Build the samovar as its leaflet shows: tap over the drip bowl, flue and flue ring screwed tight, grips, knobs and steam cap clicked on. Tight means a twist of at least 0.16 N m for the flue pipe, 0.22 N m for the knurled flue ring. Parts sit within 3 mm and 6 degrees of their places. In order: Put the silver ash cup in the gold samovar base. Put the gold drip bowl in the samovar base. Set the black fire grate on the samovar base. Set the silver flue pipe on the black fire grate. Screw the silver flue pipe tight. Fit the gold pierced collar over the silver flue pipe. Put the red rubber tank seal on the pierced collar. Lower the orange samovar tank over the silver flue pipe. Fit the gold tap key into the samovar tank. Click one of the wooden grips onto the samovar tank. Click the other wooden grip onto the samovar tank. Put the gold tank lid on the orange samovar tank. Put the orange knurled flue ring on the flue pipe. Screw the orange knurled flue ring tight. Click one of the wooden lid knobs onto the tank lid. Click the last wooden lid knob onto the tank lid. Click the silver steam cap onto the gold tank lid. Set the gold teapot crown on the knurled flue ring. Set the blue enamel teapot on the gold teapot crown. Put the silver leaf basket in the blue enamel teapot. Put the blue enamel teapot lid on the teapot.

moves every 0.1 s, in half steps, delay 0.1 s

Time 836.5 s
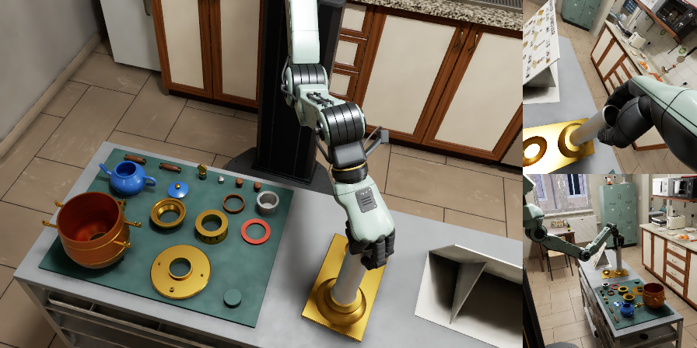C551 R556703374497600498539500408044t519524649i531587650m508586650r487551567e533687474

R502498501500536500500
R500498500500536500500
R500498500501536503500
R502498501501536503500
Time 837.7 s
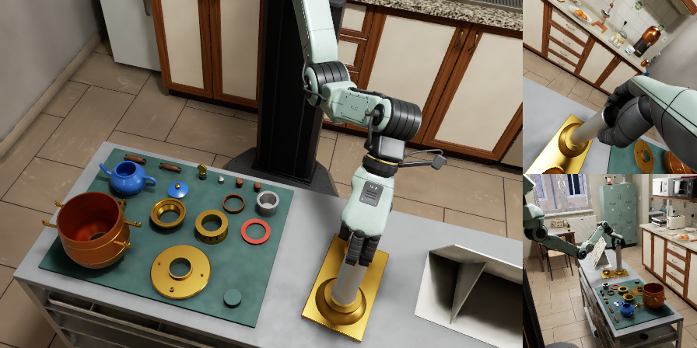C551 R557704374497600501454500411044t520523649i531587650m508586650r487551567e547686476

R502498501500534500500
R503498499499536502500
R502498501501536503500
R502498501502536501500
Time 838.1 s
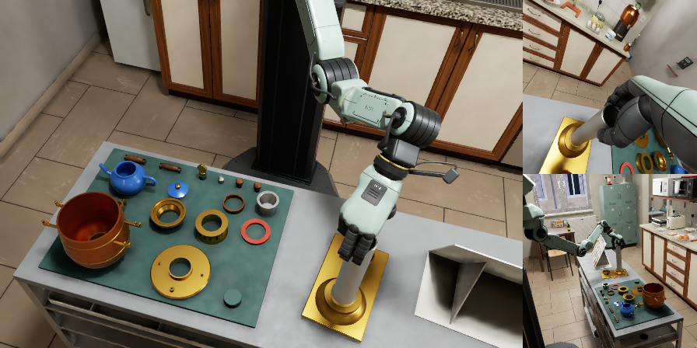C551 R557704374497600502432500427044t521523649i531587650m508586650r487551567e551681473

R502498501500536500500
R502498501500536500500
R502498501502534501500
R502500501502534501500
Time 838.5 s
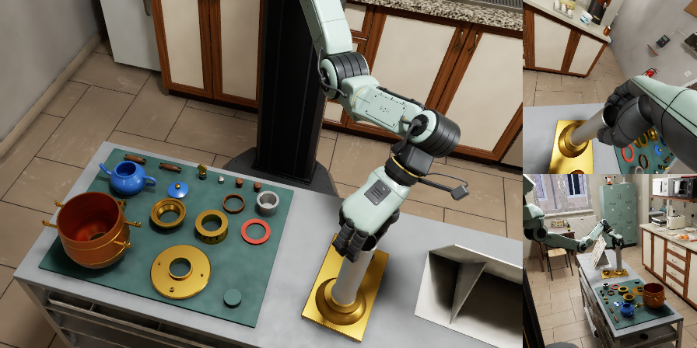C551 R558704374498600503414500449044t521523649i531587650m508586650r487551567e555674470

R502500501500536500500
R502498501500534500500
R502498501500524500500
R500498500500514500500
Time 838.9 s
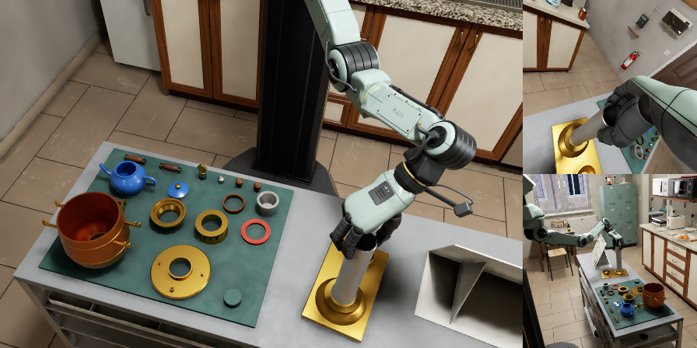C551 R558704374499600503404500471044t521523649i531587650m508586650r487551567e557665466

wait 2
Rt500509498i499495499m500495498
Rt500503500i500499500m500499500
Rt500499500i500501500m500501500
hold
Rt500499500i500501500m500501500
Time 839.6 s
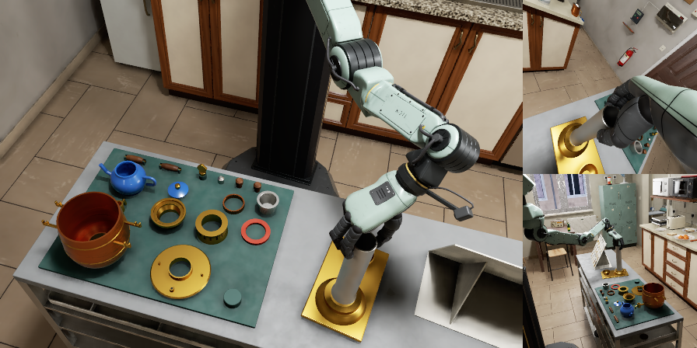C551 R558703374499600503404500473048t520522649i531589650m508587651r487551567e557663465

Ri500501500m500501500
Rt500497500i500503500m500503500
Rt500494500i500506500m500509499r500498504
Rt500491500i500509500m500511499r500499506
Rt499492500i500509500m500510500r500499506
Rt499496500m500505500r500499507
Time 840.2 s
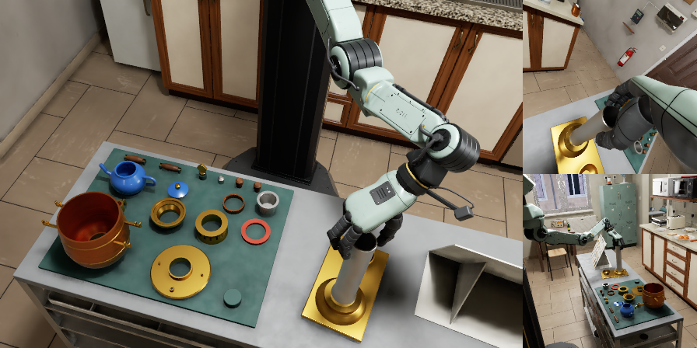C551 R558703374499600503404500473067t520513649i531598650m508599650r487550573e557663465

Rr500499506
Rr500499505
hold
R500500500500496500500
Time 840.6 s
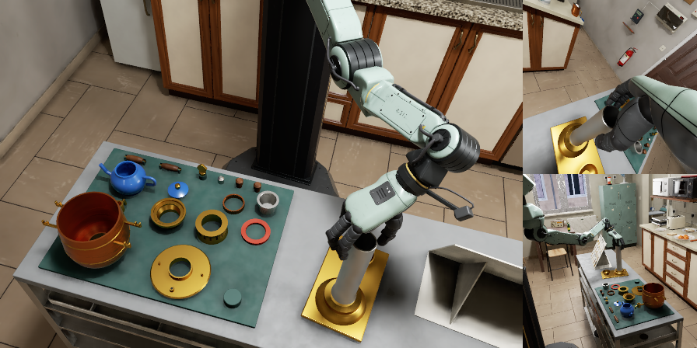C551 R558703374499600503404500473070t519512649i531601650m508601650r487549579e557663465

R502500501500484500500
R502500501502470501500
R499500502502456501500
R497498501500446500500
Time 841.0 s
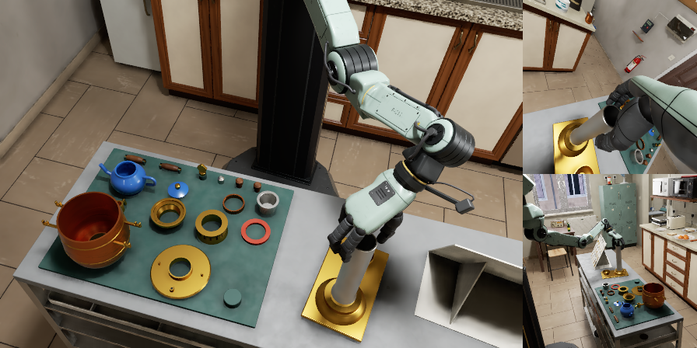C551 R558703374498600504410500457070t519512649i531601650m508601650r487549580e556668467

R498500499500438500500
R498500499501434498500
R498502499501434498500
R498502499500434500500
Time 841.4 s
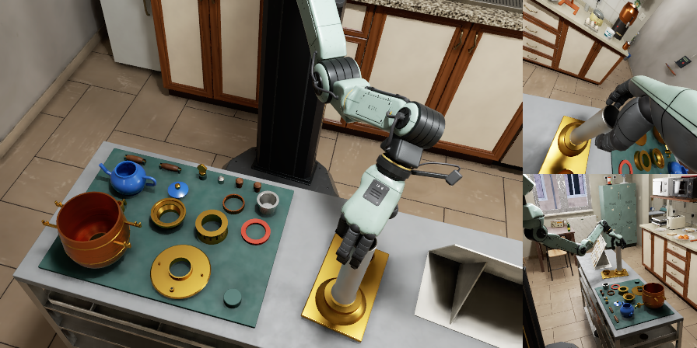C551 R557703374496600503445500416070t519512649i531601650m508601650r487549580e549684475

R500500500500432500500
R500500500501432498500
R500500500501434498500
R498500499501434498500
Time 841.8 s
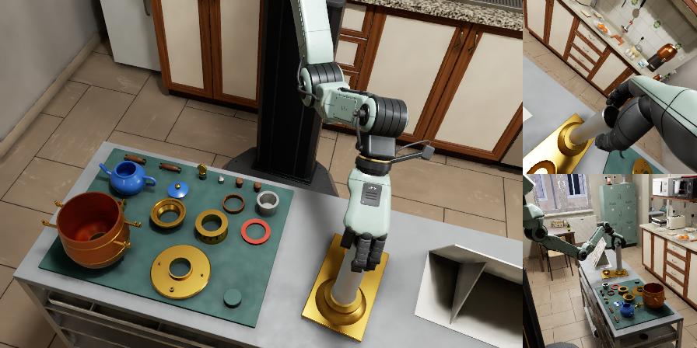C551 R556703374494600501494500400070t519512649i531601650m508601650r487549580e541689476

R498498499501432498500
R501498498501432496500
R501500498501434496500
R500500500501434498500
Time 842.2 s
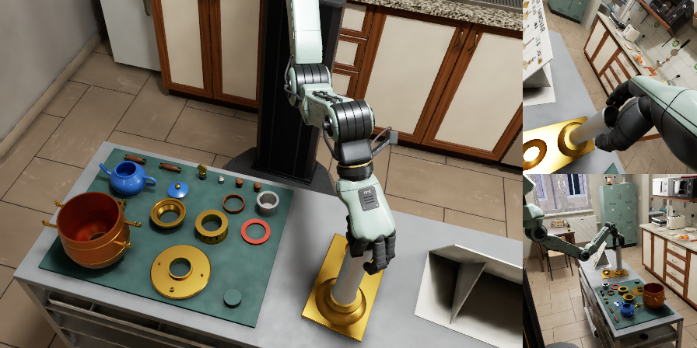C551 R556703374495600499539501408070t519512649i531601650m508601650r487549580e535687474

R500500500501432498500
R500500500503432499500
R499498502503436499500
R499498502503438499500
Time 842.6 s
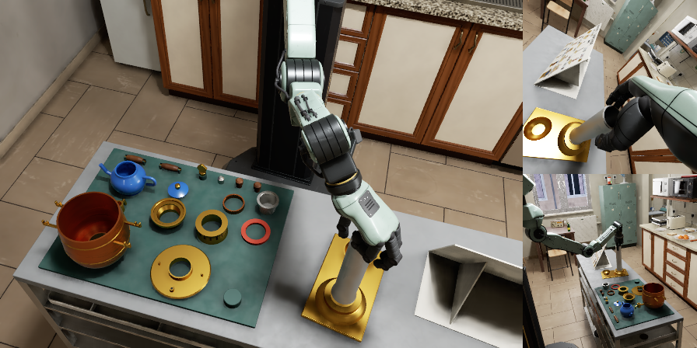C551 R556703373496600496580501440070t519512649i531601650m508601650r487549580e529679468

R499500502503446499500
R498498499501458498500
R498500499501474498500
R500498500
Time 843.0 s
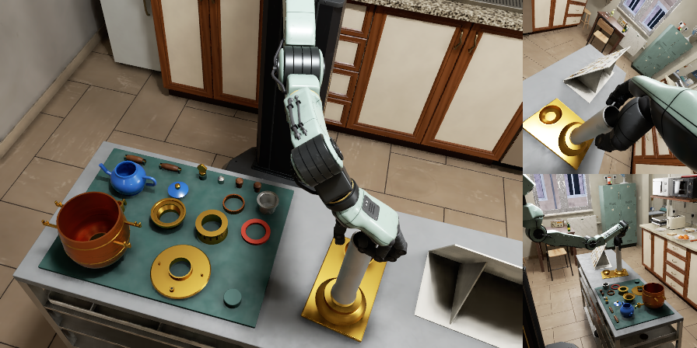C551 R555703373498600496597501475070t519512649i531601650m508601650r487549580e526663460

hold
hold
R500500500500500500500t500503500i500496500m500496500
Rt500505500i500495500m500495500
R500500500m500495500
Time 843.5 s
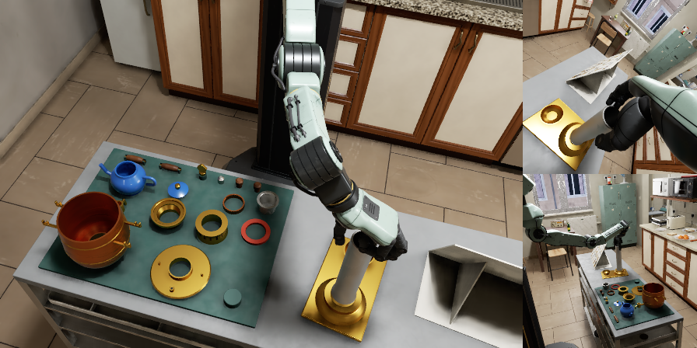C551 R555703373498600496597501475069t519512649i531600650m508600650r487549580e526662460

Rt500504500i500495500m500495500
Rt500504500i500495500m500495500
Rt500504500i500495500m500495500
Rt500504500i500494500m500495500
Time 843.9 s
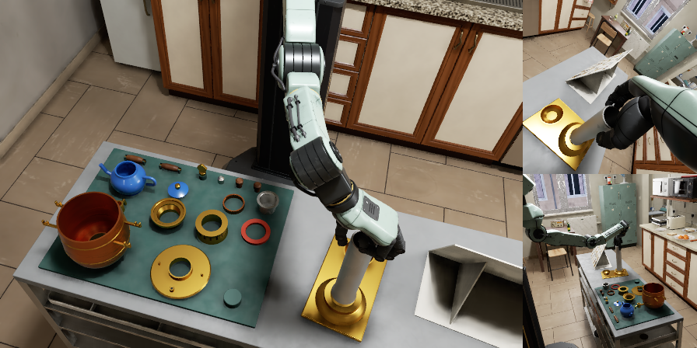C551 R555703373498600496597501475057t520518649i531593650m508593650r487549580e526662460

Rt500504500i500494500m500495500
Rt500504500i500494500m500495500
Rt500505500i500499500m500495500
Rt500503499i499498499m500499499
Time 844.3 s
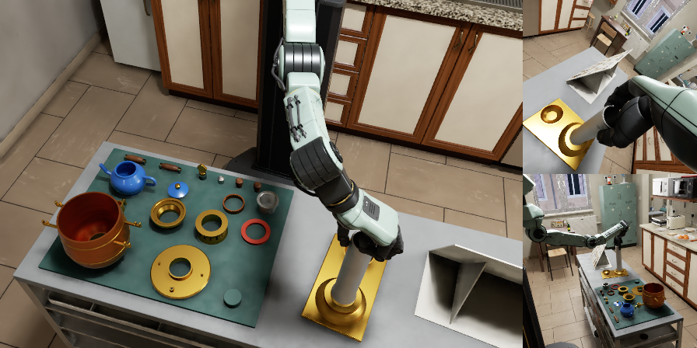C551 R556703373498600496597501475046t520522649i531588650m508587650r487549580e526662460

Rt500508499i499495499m500497499r500500497
Rt501512498i499493499m500495498r500500496
Rt501512498i499493499m500494498
Rt501513498i499492499m500493498r500500497
Rr500500497
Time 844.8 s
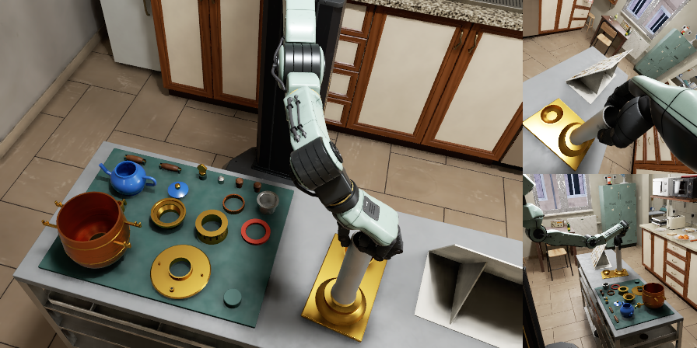C551 R556703373498600496597501475045t520523649i531587650m508586650r487549576e526662460

Rr500500497
Rr500500497
Rr500501497
R500500500500504500500
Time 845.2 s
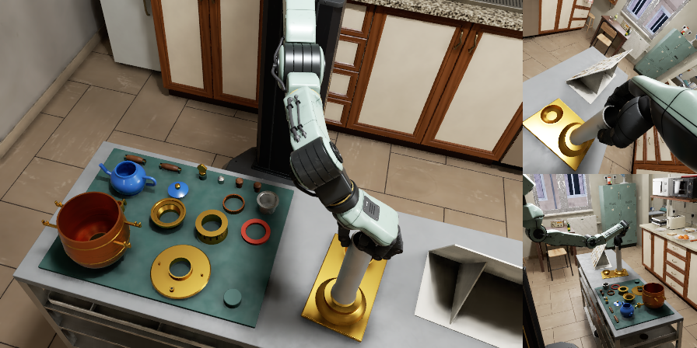C551 R556703373498600496597501475044t519523649i531587650m508586650r487549572e526662460

R499500502500512500500t501513498r500501497
R499500502500522500500
R499498502500530500500
R499500502500536500500r500502499
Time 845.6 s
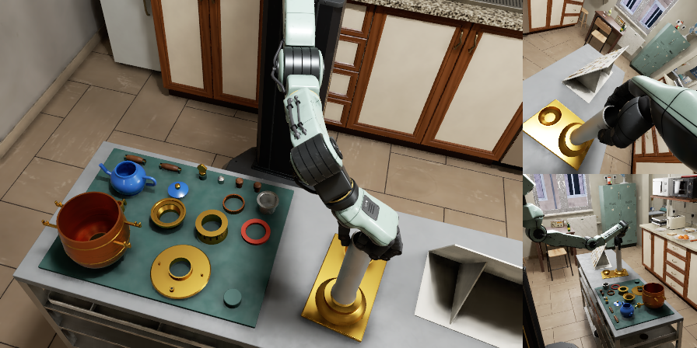C551 R556703373498600497593501463044t519523649i531587650m508586650r487550569e526669463

R500500500500536500500
R500500500500536500500
R500500500500536500500
R500500500499536502500
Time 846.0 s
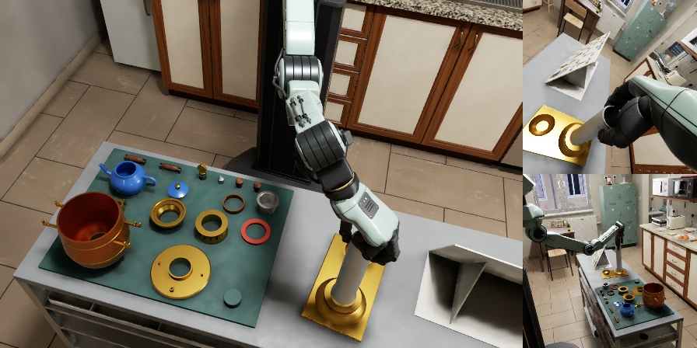C551 R556703373497600498579501439044t519523649i531587650m508586650r487552568e528678467

R500502500499536502500
R499502502500534500500
R497502501500534500500
R498502499500536500500t505513498
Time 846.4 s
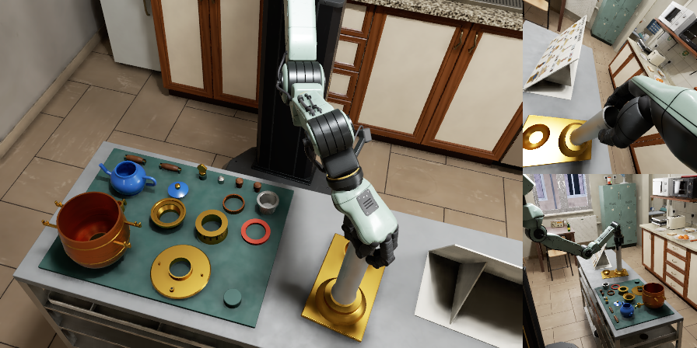C551 R556703374497600498560501420044t517524649i531586650m508587650r487552568e531684471

R498502499499536502500
R500502500499536502500
R500500500502538501500
R502500501502538501500
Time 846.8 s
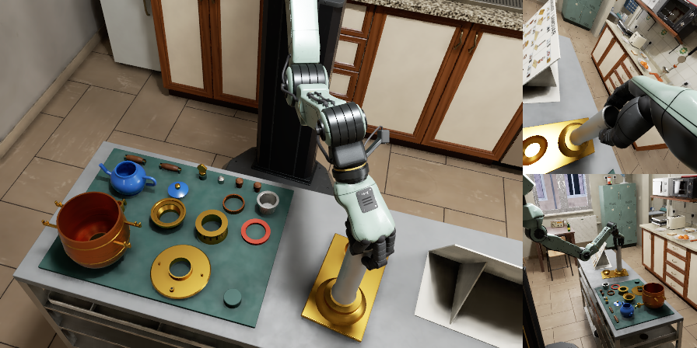C551 R556703374496600499536501407044t517524648i531586650m508587650r487552568e534687474

R502502501499536502500t508513498i499492498m499493498
R502500501499536502500
R502500501500536500500
R504500501500538500500
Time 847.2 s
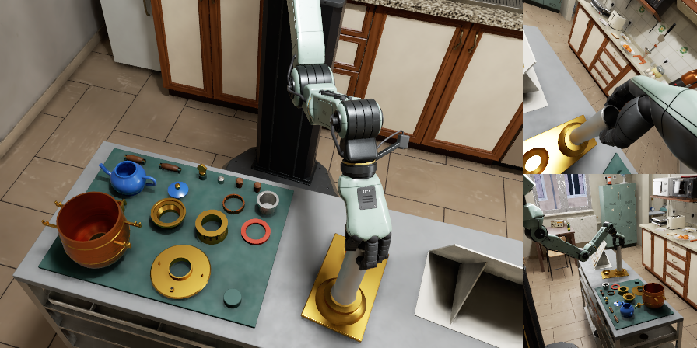C551 R556703374496600501509501400044t515524648i532586650m508586650r487552568e538689476

R506500502499538502500t511514498
R502500501499538502500
R499500502502538501500
R497498501502538501500
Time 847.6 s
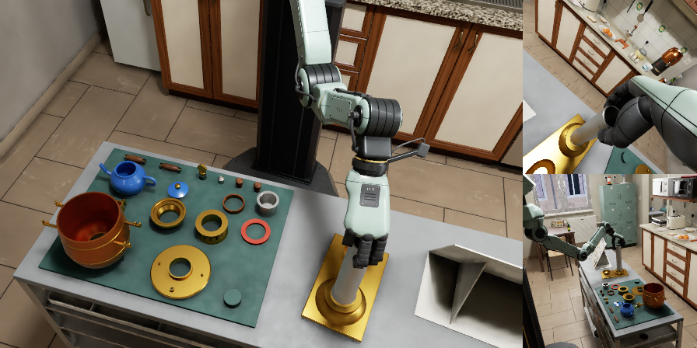C551 R557703374497600501484500401044t519524649i532585650m508587650r487552568e542689476

R495500502499538502500t503512498m500491498
R492500503499536502500t500511498m500490498
R494500504502536501500
R497500503502538501500
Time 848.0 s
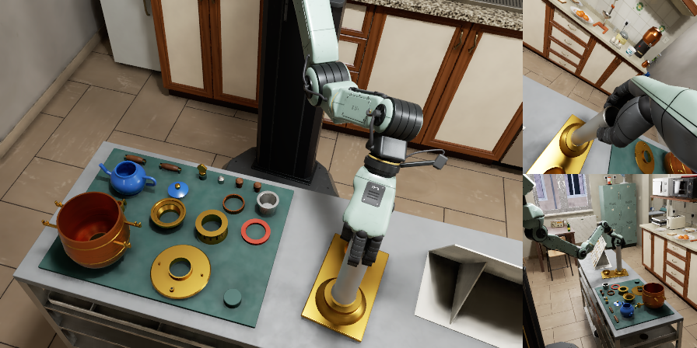C551 R558703374497600502458500409043t522525649i532585650m508588650r487552568e546686476

R497498503502538501500
R497498503502538501500
R497498501499538502500t506513498m499491497
R499498502499538502500
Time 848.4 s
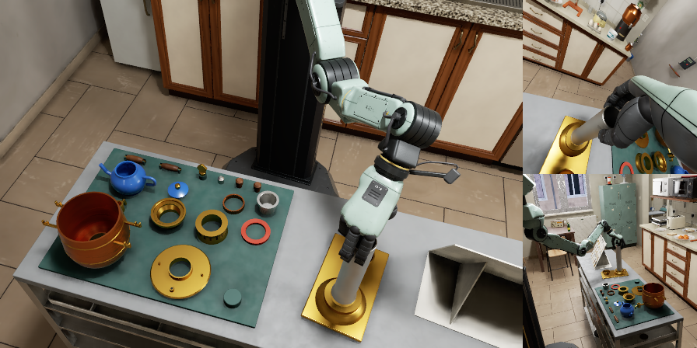C551 R558703374498600503435501424044t517524648i532585650m508587650r487552568e550681473

R502500501500538500500t508514498i498493499m500494498
R503500499502538501500
R505500498502536501500t511514498
R503500497500536500500
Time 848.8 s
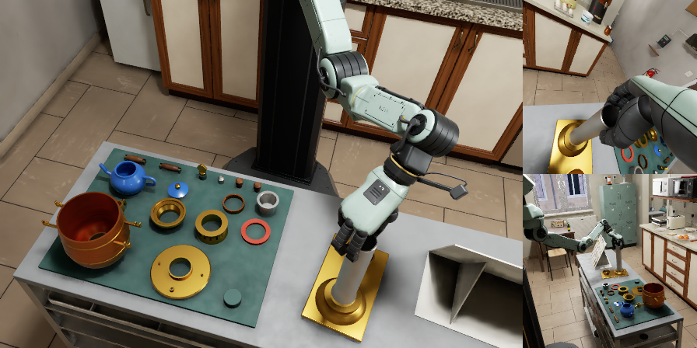C551 R557703374499600504414501448044t517523648i532586650m508585650r487552568e555672469

R503502499500538500500
R502500501501532498500
R499500504503520499500
R498500506502510501500t500511499m499491498
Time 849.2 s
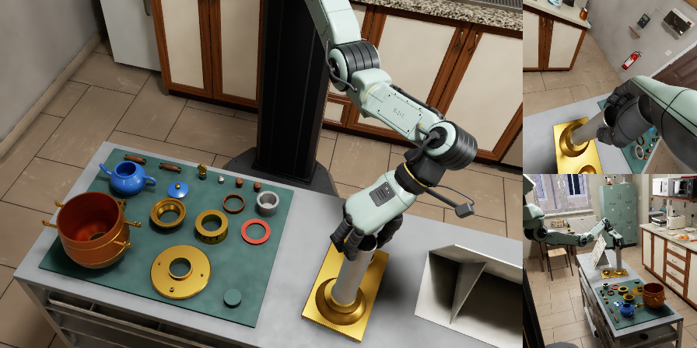C551 R558703373500600503405501469043t524525649i532585650m508588650r487552568e557664466

hold
hold
Rt499512498
Rt499511498m500492498
Rt499505499i499497499m500496499
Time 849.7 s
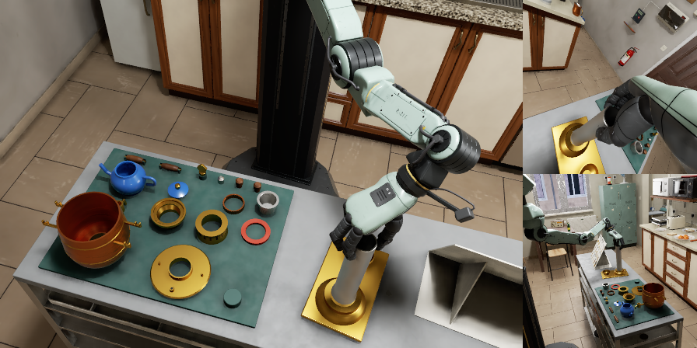C551 R558703373500600504404501473043t524524649i532585650m508587650r487552568e557662465

Rt501500500i501500500m500501500
Rt500499500i500501500
Rm500501500
Rt499499500i499501500m500501500
Rt499499500i500501500m500502500
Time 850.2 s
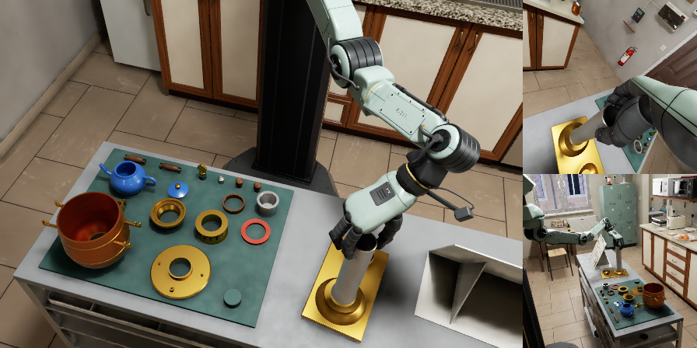C551 R558703374500600504404501473048t525522649i532588650m508589650r487552568e557662465

Rt499495500i500505500m500505500r500499501
Rt497492500i499510500m500508500r500498505
Rt496490500i499512500m500510500r500499506
Ri499508500r500499507
Rr500499506
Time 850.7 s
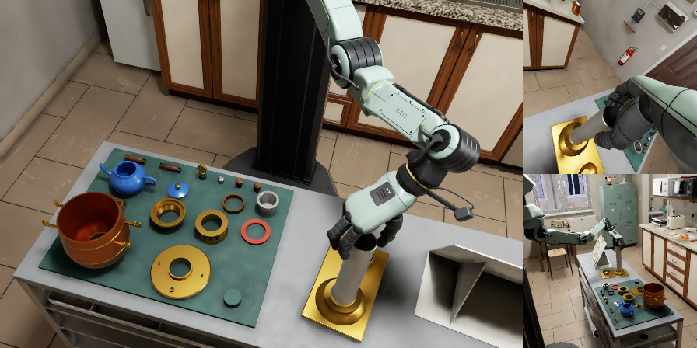C551 R558703374500600504404501473069t521512649i531600650m508600650r487550574e557662465

Rr500498505
R500500500t499500500r500499503
hold
R500500500500492500500r500500501
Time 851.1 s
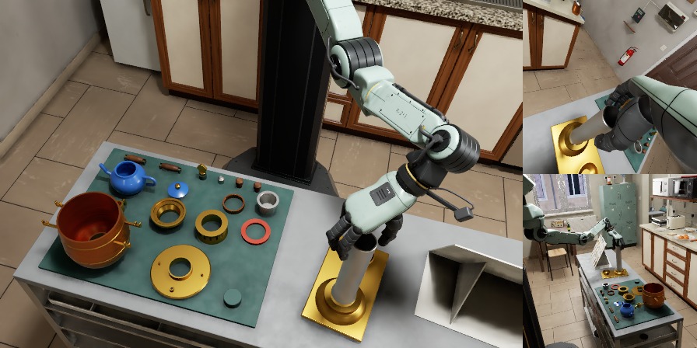C551 R558703374500600504404501473071t520511649i531601650m508601650r487548579e557662465

R500500500500478500500
R500500500500464500500
R500498500500450500500
R499500502500442500500
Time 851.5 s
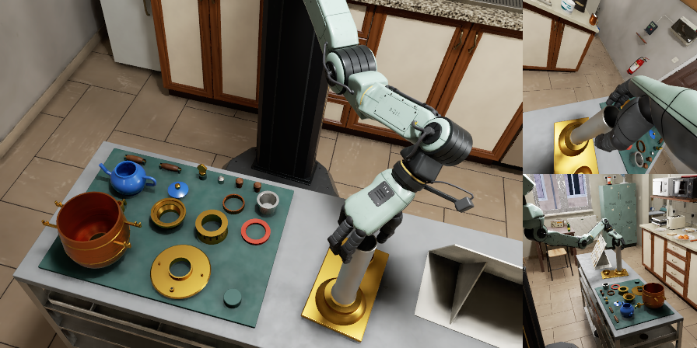C551 R558703374499600504412501453070t520511649i531601650m508601650r487548580e556669468

R499502502499438497500
R500502500499438497500
R498500499500438500500
R498500499500436500500
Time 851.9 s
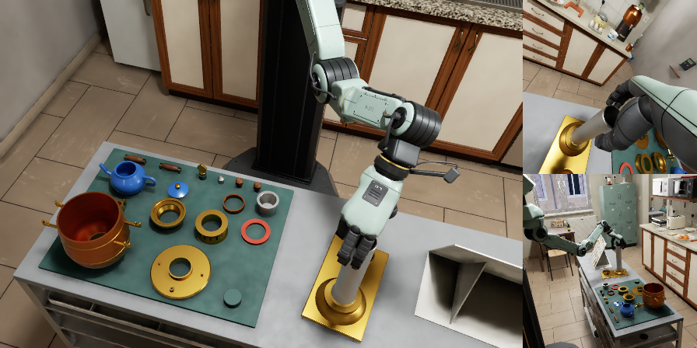C551 R557703374497600503443501418070t520511649i531601650m508601650r487548580e550682474

R500500500501438498500
R499500502501446498500
R497500501499458497500
R500500500499474497500
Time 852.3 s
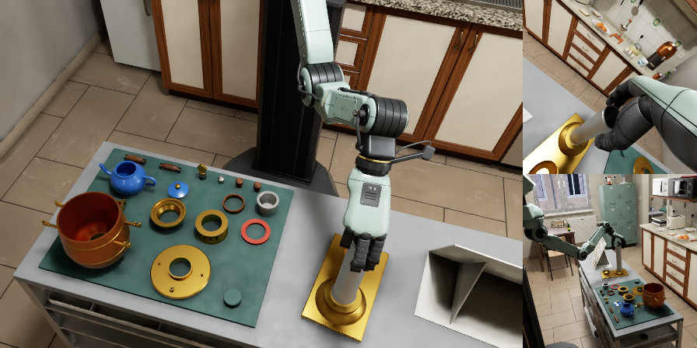C551 R557703374496600502484501401070t520511649i531601650m508601650r487548580e543688476

R500500500501488498500
hold
hold
Rt500502500i500497500m500496500
Rt500504500i500496500m500495500
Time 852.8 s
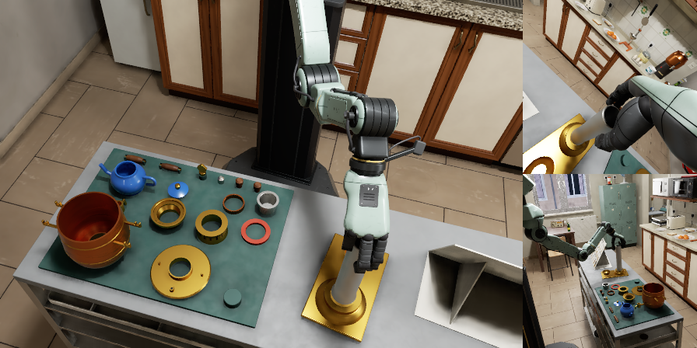C551 R557703374497600501493501400070t520511649i531601650m508601650r487548580e540689476

Ri500496500m500495500
Rt500503500i500495500m500495500
Rt500504500i500495500m500494500
Ri500495500m500494500
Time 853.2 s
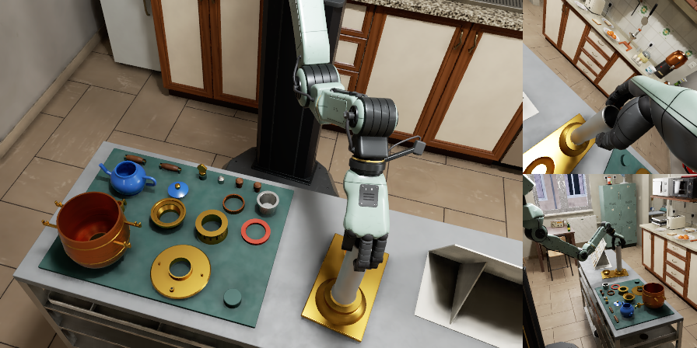C551 R557703374497600501493501400062t520515649i531596650m508595650r487548580e540689476

Rt500504500i500494500m500494500
Rt499504500i500494500m500494500
Rt499504500i500494500m500498500
Rt500505499i500499499m500500499
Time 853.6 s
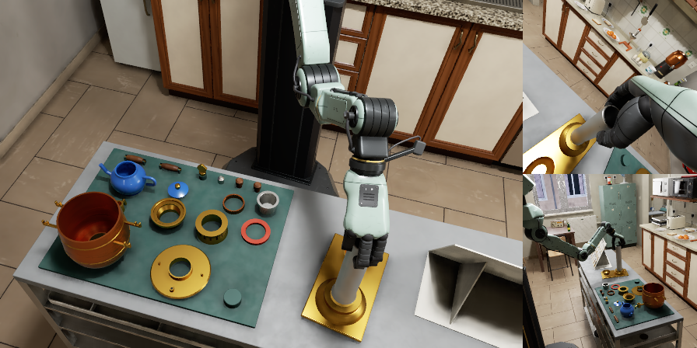C551 R556703374497600501493501400049t520520649i531589650m508588651r487548580e540689476

Rt500506499
Rt500501500i500498500m500498500
Rt501510498i499491499m500492498r500500498
Rt502520496i499486498m500487497r500500496
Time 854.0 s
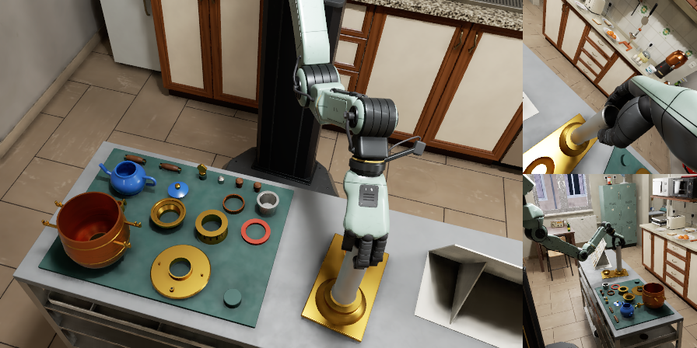C551 R556703374497600501493501400047t519523649i531589650m508588650r487548580e540689476

Rt502528493i498483496m500485495
Rr500500496
Rt502528493m500486495r500500497
Rr500500497
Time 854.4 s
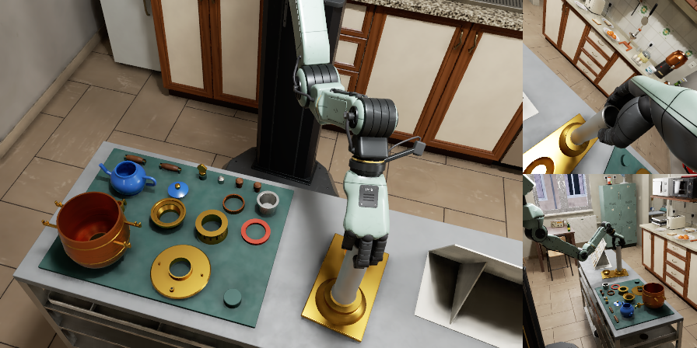C551 R557703374497600501493501400043t519524648i531586650m508586650r487548575e540689476

Rr500501497
hold
Rr500501497
R499498502500504500500
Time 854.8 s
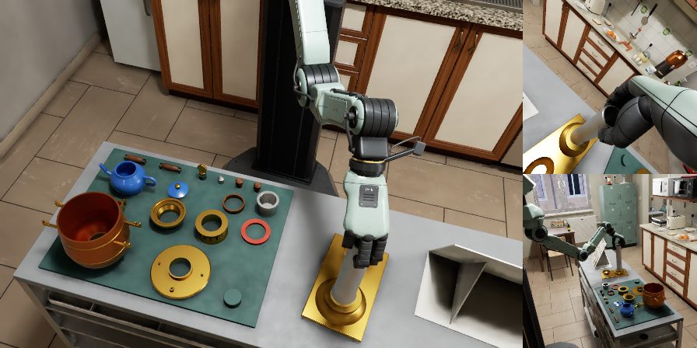C551 R556703374497600501493501400043t519524648i531586650m508586650r487549572e540689476

R499498502500508500500r500501497
R500498500500512500500
R500498500500516500500
R497498501499520502500t505528494r499501499
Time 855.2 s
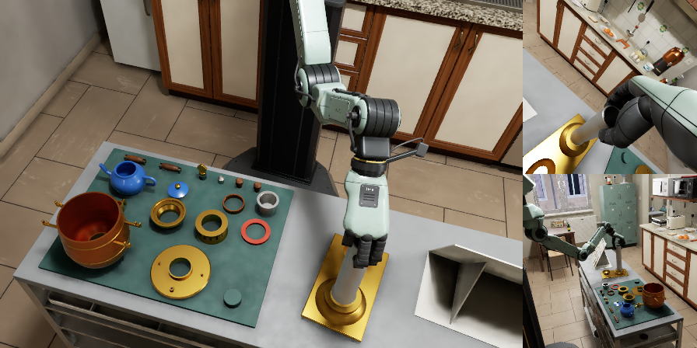C551 R557703374497600502486501401043t517524648i531586650m508586650r487550568e542688476

R497498501499520502500
R497498501500522500500t509528494
R496498500500522500500
R497498501500522500500t513528493m499485495
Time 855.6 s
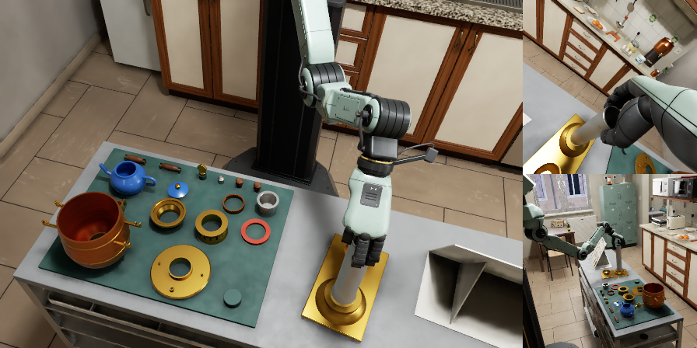C551 R557703374497600502473501404043t513525648i531585650m509587650r486551567e544688476

R499498502500524500500
R500498500500524500500
R502498501499522502500t515528493
R501498503499524502500t517529493m498485496
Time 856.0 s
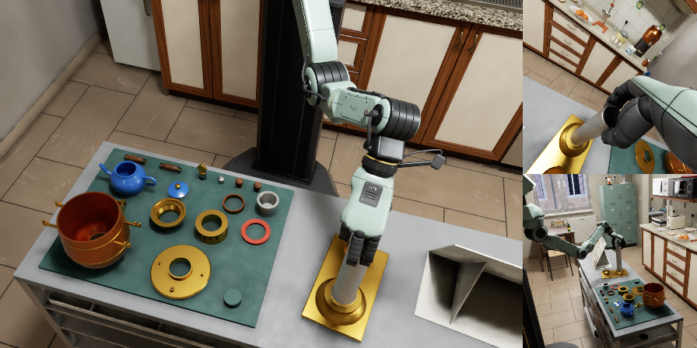C551 R557703374498600502457501410042t511525648i532585650m509586649r486551567e546686476

R502498501502524501500
R503498499502524501500t519528493i496485497
R504498501500524500500t521529493
R504498501500522500500
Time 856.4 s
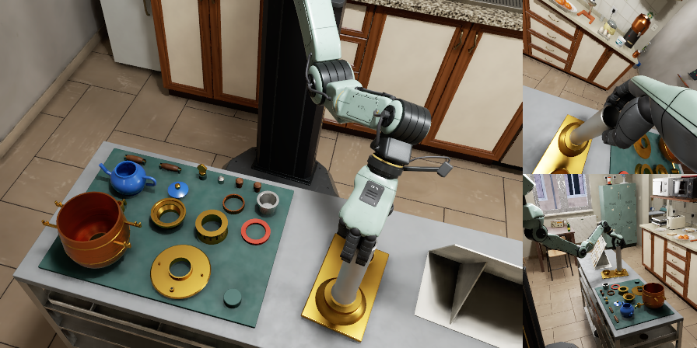C551 R556703374497600503444501417040t511525648i532586650m507583649r486551567e548684475

R510498497500516500500t521529493i497483496m500491497
hold
hold
hold
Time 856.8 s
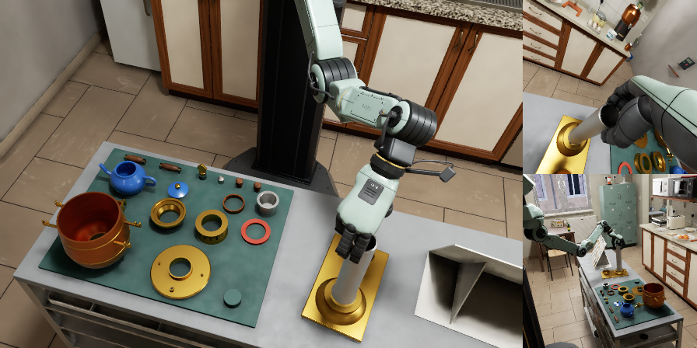C551 R556703375497600503438501422039t513526648i531586650m508581649r486551567e549683474

hold
Rt513522495i498487497m500494498
Rt506507499i499495499m500498499
Rt500499500i500501500m500501500
hold
